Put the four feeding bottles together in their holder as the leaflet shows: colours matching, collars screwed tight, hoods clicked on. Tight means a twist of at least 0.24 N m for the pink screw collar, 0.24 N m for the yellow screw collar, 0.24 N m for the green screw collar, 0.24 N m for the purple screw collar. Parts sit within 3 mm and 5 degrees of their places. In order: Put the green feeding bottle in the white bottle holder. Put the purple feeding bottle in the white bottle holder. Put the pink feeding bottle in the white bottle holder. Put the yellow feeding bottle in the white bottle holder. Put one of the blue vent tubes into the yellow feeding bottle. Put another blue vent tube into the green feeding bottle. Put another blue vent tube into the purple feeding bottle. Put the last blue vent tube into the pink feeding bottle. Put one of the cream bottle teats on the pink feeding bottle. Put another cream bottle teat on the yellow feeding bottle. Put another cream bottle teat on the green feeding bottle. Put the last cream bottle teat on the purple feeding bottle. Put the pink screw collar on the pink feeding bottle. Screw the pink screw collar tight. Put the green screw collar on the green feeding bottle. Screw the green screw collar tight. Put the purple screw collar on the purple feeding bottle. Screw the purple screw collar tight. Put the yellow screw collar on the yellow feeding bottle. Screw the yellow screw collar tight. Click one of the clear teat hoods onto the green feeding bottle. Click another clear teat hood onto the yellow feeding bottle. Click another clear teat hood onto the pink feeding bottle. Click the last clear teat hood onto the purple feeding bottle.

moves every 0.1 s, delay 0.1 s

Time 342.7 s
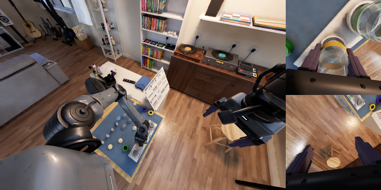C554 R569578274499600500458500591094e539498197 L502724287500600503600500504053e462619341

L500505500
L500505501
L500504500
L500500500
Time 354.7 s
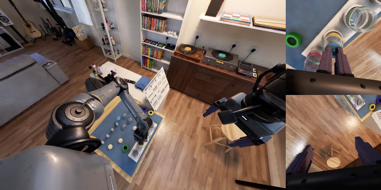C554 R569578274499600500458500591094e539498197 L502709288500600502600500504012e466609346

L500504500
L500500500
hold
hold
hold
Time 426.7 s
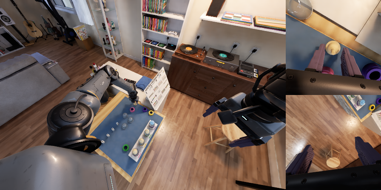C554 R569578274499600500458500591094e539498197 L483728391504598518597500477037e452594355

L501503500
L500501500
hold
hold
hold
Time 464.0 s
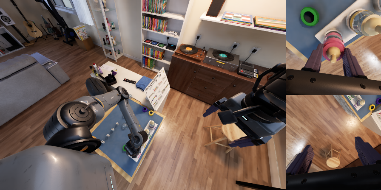C554 R569578274499600500458500591094e539498197 L491709269500600502600500500045e468621338

L499509500500547500500
L499508499501546500500
L499509499501546500500
L499509500500546500500
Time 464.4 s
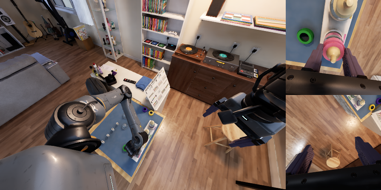C554 R569578274499600500458500591094e539498197 L491709268501600502582500442045e472619339

L498509500500545500500
L498508499500541500500
L498509500500536501500
L498509500500531501500
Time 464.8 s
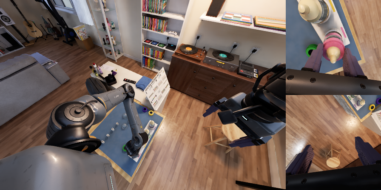C554 R569578274499600500458500591094e539498197 L491709267502600501524500403045e478615339

L498509500500526500500
L499509500500523500500
L499509500500521500500
L499509501500518500500
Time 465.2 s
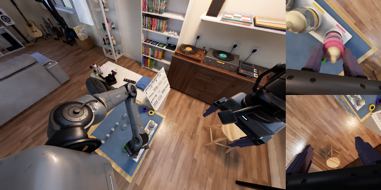C554 R569578274499600500458500591094e539498197 L491709267502600500494500400045e481614339

L499509500500513500500
hold
hold
L499505500500502500531
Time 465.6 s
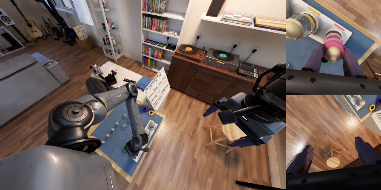C554 R569578274499600500458500591094e539498197 L490709267502600500480500402045e482613339

L499502500
L499501500
hold
hold
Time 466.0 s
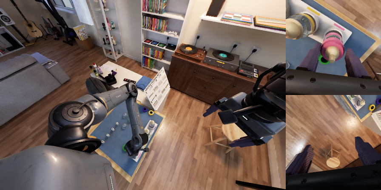C554 R569578274499600500458500591094e539497197 L490709267502600500479500402071e482613339

L500499500
L500492501
L499485501
L497482502500498500500
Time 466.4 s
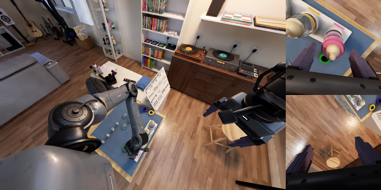C554 R569578274499600500458500591094e539498197 L490706267502600500479500402076e482612340

L493481503500496499500
L485483507500492498500
L478486510500488498500
L474494511500485498500
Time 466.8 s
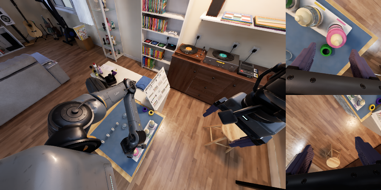C554 R569578274499600500458500591094e539498197 L485698269504600500488500401076e479609343

L475503511500484497500
L477512509500484496500
L482518508500484496500
L486523506500483496500e461496505
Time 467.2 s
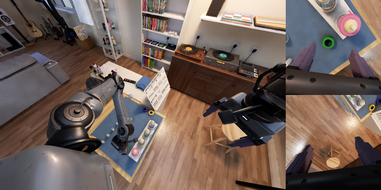C554 R569578274499600500458500591094e539498197 L475701274509600501513500401076e461606349

L490527505501483496500e471505498
L492529505501484496500e480512493
L496529504501484496500e484516491
L497527503501486496500e492517490
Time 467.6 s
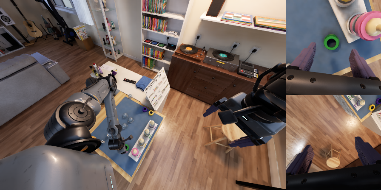C554 R569578274499600500458500591094e539498197 L470713276513599506538501407076e448608349

L500525502501488496500
L501521501501491497500
L500517500501494499500
L500513500500497499500
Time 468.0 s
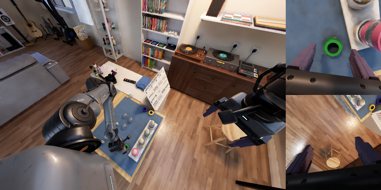C554 R569578274499600500458500591094e539498197 L469723277516598510553500415076e446615344

L501510500
L500505499500500500500
L500502500
hold
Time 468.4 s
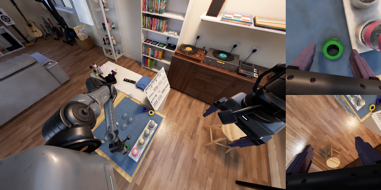C554 R569578274499600500458500591094e539498197 L470726277516598510554500416076e447617342

L500500500
hold
L500502500
L499505501
L499506501
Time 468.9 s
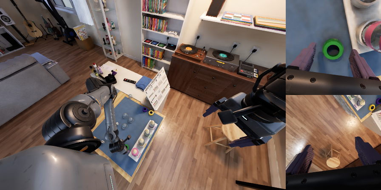C554 R569578274499600500458500591094e539498197 L470727277516598510554500416076e447618342

L499505500
L500505499
L500506499
L500506499
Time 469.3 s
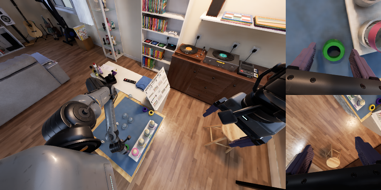C554 R569578274499600500458500591094e539498197 L469729277516598510554500416076e448619342

L500505500
L500506501
L500506501
L500506500
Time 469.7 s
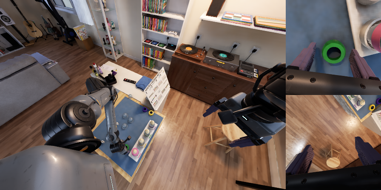C554 R569578274499600500458500591094e539498197 L469732277516598510554500416076e448620341

L500506499
L500505499
L500503499
hold
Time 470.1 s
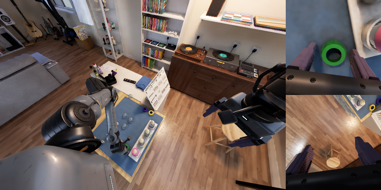C554 R569578274499600500458500591094e539498197 L469734277516598510554500416076e448621339

hold
hold
L500500501500500500467
hold
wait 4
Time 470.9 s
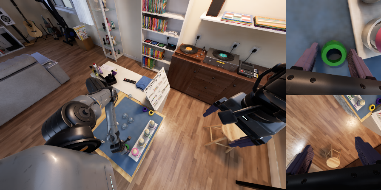C554 R569578274499600500458500591094e539498197 L469734277516598510554500416060e448622339

hold
hold
L500495499
L500487499
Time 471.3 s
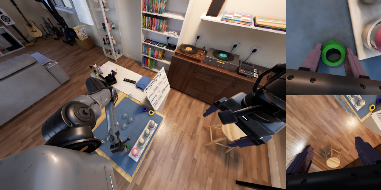C554 R569578274499600500458500591094e539498197 L469734277516598510554500416051e448622339

L500479500500500500490
L500472501
L500471502500497500500
L501475503500493501500
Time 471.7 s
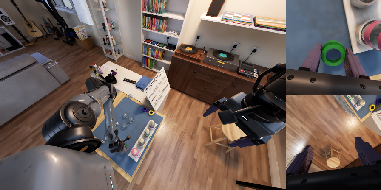C554 R569578274499600500458500591094e539498197 L469724277516598510555500416051e447617343

L504478504499489501500
L506478504499486501500
L508478505499484501500
L511479506499482501500
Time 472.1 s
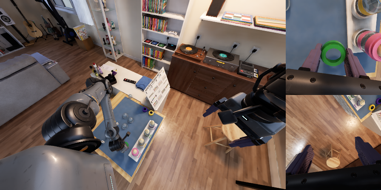C554 R569578274499600500458500591094e539498197 L471714279513599512569500428051e441611346

L512480507499482501500
L511483507499483501500
L510486507499483501500
L511487508499482502500e505522487
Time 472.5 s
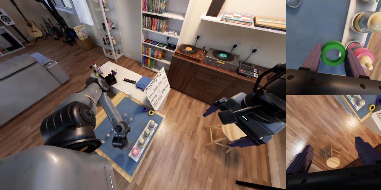C554 R569578274499600500458500591094e539498197 L477705282509599512586499449051e434611344

L512487509499482502500e515522488
L513488510499482501500e524512494
L513490510499481501500e529502502
L515491510499481501500e531495507
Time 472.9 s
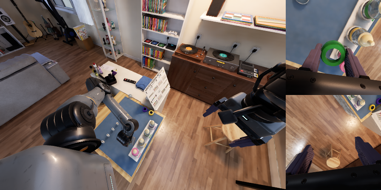C554 R569578274499600499458500591094e539498197 L482699287504599512597499474051e438617341

L515492509499481501500e531489510
L516492509498481501500e526485511
L517492510498482501500e522484510
L516493510499482500500e520484510
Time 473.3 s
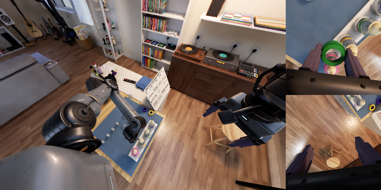C554 R569578274499600500458500591094e539498197 L489695291500599510600500503051e450613346

L517493509499481500500e517483510
L518493509498481500500e515481509
L519494510498482500500e515481508
L518495511498482499500e513480507
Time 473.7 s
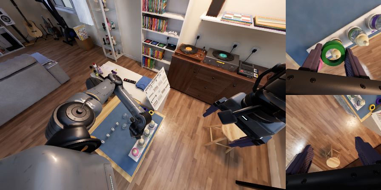C554 R569578274499600500458500591094e539498197 L497692296497600508595500532051e458606350

L519496511498482499500e512481506
L520497513499481499500e509485505
L520499514499482499500e505491502
L520501513499483499500
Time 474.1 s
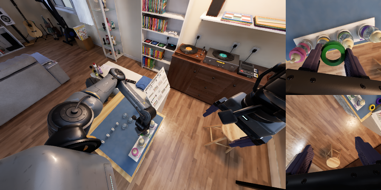C554 R569578274499600500458500591094e539498197 L505690302497600505582500557051e464598352

L520504512499485499500
L517508510499489499500
L512512507499492499500
L507517503500496500500
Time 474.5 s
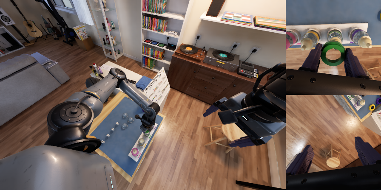C554 R569578274499600500458500591094e539498197 L512693307497600503569500573051e465597352

L503520501
L500519500
L499515500
L500511500
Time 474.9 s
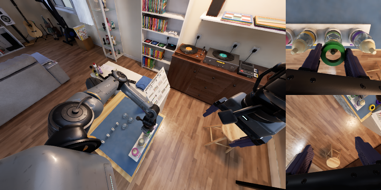C554 R569578274499600500458500591094e539498197 L514701307497600503567500574051e466601351

L500508500
hold
hold
hold
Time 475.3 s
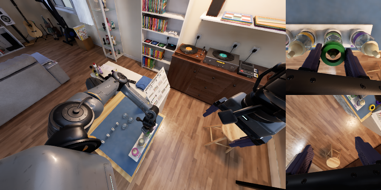C554 R569578274499600500458500591094e539498197 L514704307497600503567500574051e466602350

L499501500
L498503501
L498505501
L499505501
L499505501
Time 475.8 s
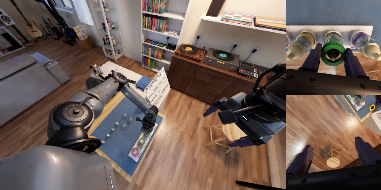C554 R569578274499600500458500591094e539498197 L513706308497600503567500574051e465603350

L500505501
L500504500
L501503499
L501502499
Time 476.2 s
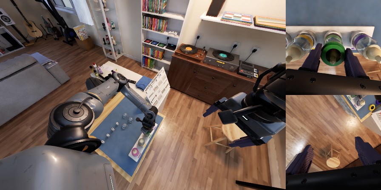C554 R569578274499600500458500591094e539498197 L513708308497600503567500574051e465604350

L502502499501500501500
L502502498502500502500
L501502498503500503500
L501501500504500504500
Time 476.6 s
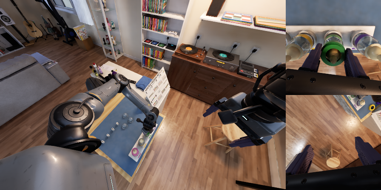C554 R569578274499600500458500591094e539498197 L513709307494600505567500574051e469605348

L501500500504500505500
L500501500504500505500
L499502501505500505500
L500504501
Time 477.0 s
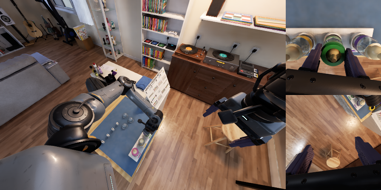C554 R569578274499600500458500591094e539498197 L514709307488599511567500574051e474607346

L500504500501500501500
L498505501
L500505500
hold
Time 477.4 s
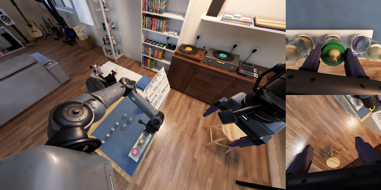C554 R569578274499600500458500591094e539498197 L514710307486598513567500574051e477608344

L500500500
hold
hold
hold
hold
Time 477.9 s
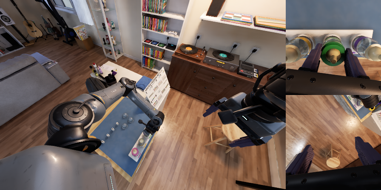C554 R569578274499600500458500591094e539498197 L514710307486598513567500574051e477608344

hold
L500501500500503500500
L500502500500507500500
L500502501500512500500
L500502501500517500500
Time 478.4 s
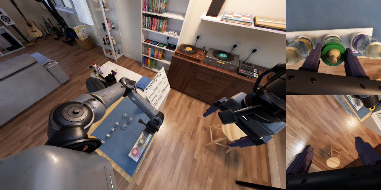C554 R569578274499600500458500591094e539498197 L514710307487598514572500569051e477608344

L500502501500518500500
L500502500500518500500
L500502500501518500500
L500502500500515500500
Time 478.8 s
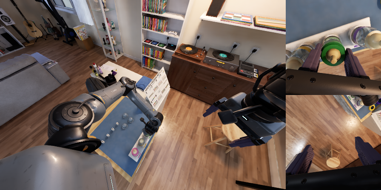C554 R569578274499600500458500591094e539498197 L514710307491598517588500547051e477607345

L500501500500509500500
hold
hold
L500500500
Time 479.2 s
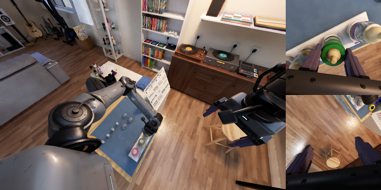C554 R569578274499600500458500591094e539498197 L514710307493598518593500537051e477607345

hold
hold
hold
L500500500500500500514
L500500500500500500513
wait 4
L500500500500499500500
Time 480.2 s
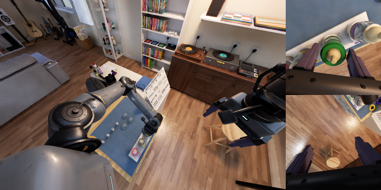C554 R569578274499600500458500591094e539498197 L514710307493598518593500537064e477607345

L500500500499487499500
L500501500497471498500
L499501500496459498500
L500500500496453497500
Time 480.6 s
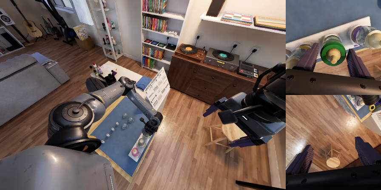C554 R569578274499600500458500591094e539498197 L514710307491599514583500556064e475608345

L500499499497450495500
L500500499498449495500e481500505
L500500498499449494500
L501500499500450494500
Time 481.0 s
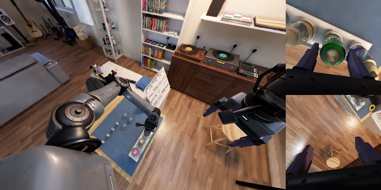C554 R568578274499600500458500591094e539498197 L513710307491600502522500598064e467609347

L499501500500456496500
L500500500500465497500
L501500499500479498500
L500500500500492500500
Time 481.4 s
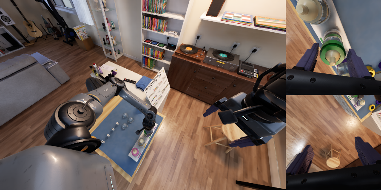C554 R569578274499600500458500591094e539498197 L513710306498600499456500590064e460610347

hold
hold
L500500499500501500479
hold
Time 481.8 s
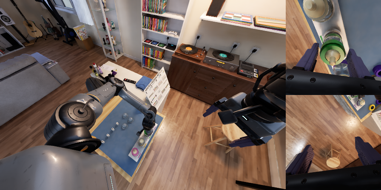C554 R569578274499600500458500591094e539498197 L513710306498600499450500586064e460610347

hold
hold
hold
hold
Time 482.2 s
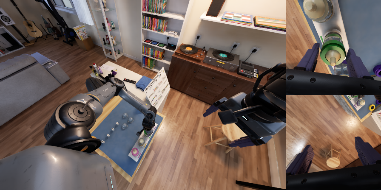C554 R569578274499600500458500591094e539498197 L513710306498600499450500587053e460610347

L500501500
L500502500
L500503500
L500504500
hold
L500504500500510499500
L500503500500524499500
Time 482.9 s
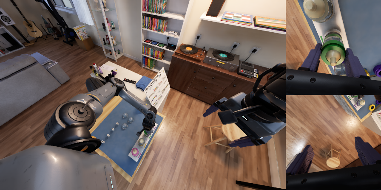C554 R569578274499600500458500591094e539498197 L513710306498600499450500587052e460611347

L500503500500535500500
L500503500500542500500
L500503500500545499500
L500504500500545499500
